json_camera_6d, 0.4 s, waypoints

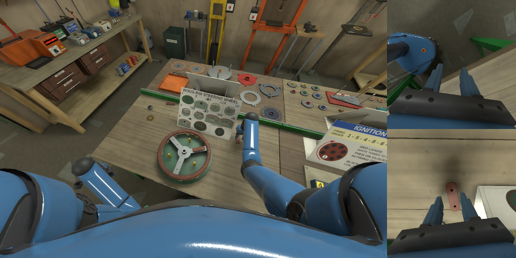R 335 61 934, 0 55 83, -99 -11 8, 40. L -445 276 712, 0 55 83, -49 -72 48, 40. Base. Camera 848, 0 -55 -83
{"right": {"position": [0.335, 0.061, 0.934], "rotation": [-0.133, 0.826, -0.548, -0.991, -0.110, 0.075], "gripper": 0.040}, "left": {"position": [-0.445, 0.276, 0.712], "rotation": [-0.869, 0.411, -0.274, -0.494, -0.724, 0.481], "gripper": 0.040}, "base": [0.000, 0.000, 0.000]}

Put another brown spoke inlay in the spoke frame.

{"right": {"position": [0.335, 0.076, 0.956], "rotation": [-0.133, 0.827, -0.546, -0.991, -0.110, 0.075], "gripper": 0.040}, "left": {"position": [-0.445, 0.276, 0.712], "rotation": [-0.869, 0.411, -0.274, -0.494, -0.724, 0.481], "gripper": 0.040}, "base": [0.000, 0.000, 0.000]}
